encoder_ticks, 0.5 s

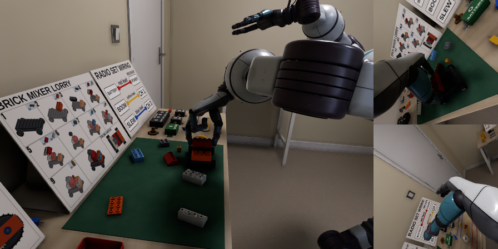R joints 112 120 -36 143 -115 75 -23, 479 -538 451, 97 7 -25, 1 -98 -22, 119, tips 21 -14 152, 30 130 154, 6 130 155. L joints 136 -2 -98 97 59 -104 77, 677 -208 73, 8 48 -88, -99 16 0, 36, tips 18 -21 153, 21 -98 154, 9 -56 78. Torso joints 269. Base. Camera 825 539 414, -11 -93 -35, -99 11 4
3321,3410,1643,3673,737,2905,1786,119,21,-14,152,30,130,154,6,130,155,3596,2025,927,3151,2723,862,2925,36,18,-21,153,21,-98,154,9,-56,78,269,0,0,2048

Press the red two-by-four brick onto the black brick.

3320,3409,1643,3671,737,2906,1786,119,21,-14,152,30,130,154,6,130,155,3590,2027,920,3153,2721,868,2927,21,24,-54,146,26,-64,147,9,-56,78,268,0,0,2048
